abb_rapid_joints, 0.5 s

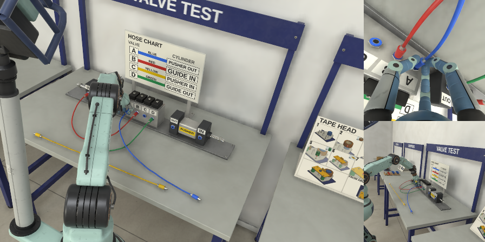R joints -32 57 54 -23 44 -55, 652 357 69, 40 0 -92, -16 98 -7, 8, tips 0 -18 150, 7 6 147, -5 6 146. Torso joints 291. Base. Camera -432 -418 1032, 74 31 -60, 46 -88 11
MoveAbsJ [-32.1,57.4,54.1,-22.5,44.2,-55.0], vmax, fine, tool0;
g_MoveTo 7.7;
Set_thumb [0.0,-18.1,150.3];
Set_index [7.1,6.3,146.7];
Set_middle [-5.3,6.0,146.0];
Set_torso [290.8];
Set_base [0.0,0.0,0.0];

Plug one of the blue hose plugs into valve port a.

MoveAbsJ [-31.6,59.3,50.5,-21.6,45.0,-56.9], vmax, fine, tool0;
g_MoveTo 0.0;
Set_thumb [0.0,7.2,133.7];
Set_index [-1.9,-7.4,137.3];
Set_middle [1.0,-11.8,136.3];
Set_base [0.2,0.1,0.0];
